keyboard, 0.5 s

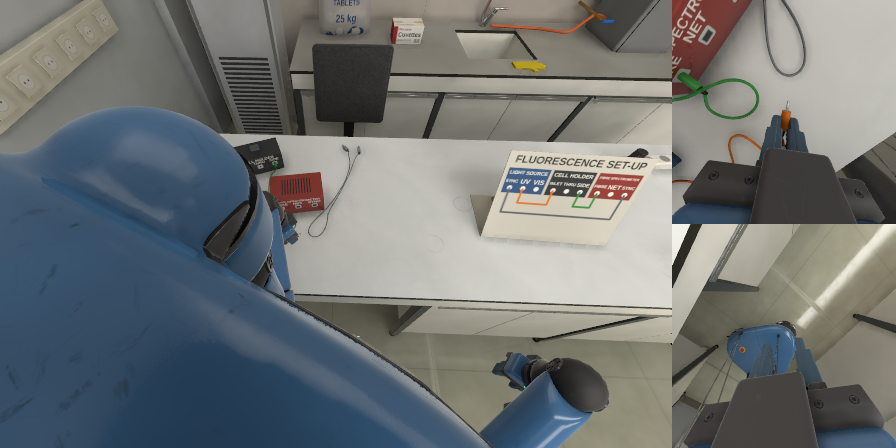R 414 720 20, 8 99 8, 75 -1 -66, 31. L -145 731 409, 17 98 13, 61 0 -79, 11. Base. Head 42 58. Camera 794, 0 85 53, 100 0 0

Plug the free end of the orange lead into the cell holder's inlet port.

L> a102 f4 w30 i1 q34 l1 x11
